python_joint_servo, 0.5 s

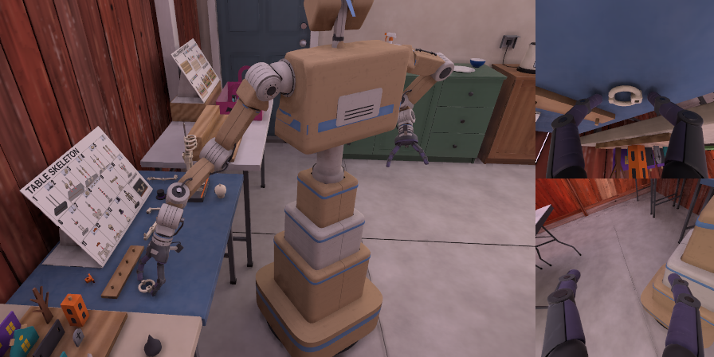R joints -29 82 -39 118 -61 15 72, -113 -325 163, -65 56 -51, 74 62 -26, 126, tips 0 -74 146, 0 74 147. L joints 18 27 124 62 22 -43 -138, -66 763 16, -13 49 -86, -97 -25 0, 66, tips 0 42 146, 0 -41 146. Torso joints 547. Base. Camera -928 819 881, 74 -43 -53, -51 -86 -1
right.servo_j([-0.511, 1.425, -0.680, 2.056, -1.071, 0.262, 1.258])
right.gripper.move(0.126)
right.move_thumb(0.000, -0.074, 0.146)
right.move_index(0.000, 0.074, 0.147)
left.servo_j([0.322, 0.472, 2.170, 1.078, 0.382, -0.747, -2.400])
left.gripper.move(0.066)
left.move_thumb(0.000, 0.042, 0.146)
left.move_index(0.000, -0.041, 0.146)
torso.move(0.547)
base.move(0.000, 0.000, 0.000)

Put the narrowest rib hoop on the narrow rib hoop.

right.servo_j([-0.511, 1.425, -0.680, 2.057, -1.070, 0.262, 1.259])
left.servo_j([0.315, 0.476, 2.173, 1.060, 0.379, -0.736, -2.395])
left.gripper.move(0.051)
left.move_thumb(0.000, 0.031, 0.146)
left.move_index(0.000, -0.038, 0.147)
